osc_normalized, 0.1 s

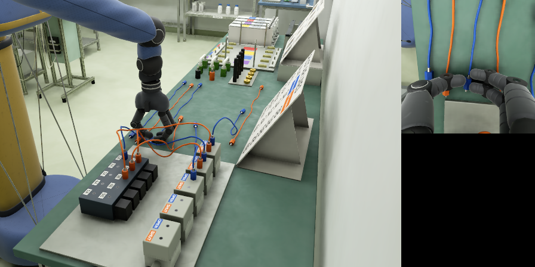R 767 -257 6, 1 0 -100, 100 2 1, 7, tips 0 -16 159, 15 13 160, -15 13 160. Camera 1176 -1233 622, -22 84 -49, 97 26 2

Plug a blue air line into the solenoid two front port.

[0.000, 0.000, 0.000, 0.000, 0.000, 0.000, 0.95, 0.000, -0.021, 0.001, 0.000, -0.009, 0.000, 0.000, 0.031, 0.001]
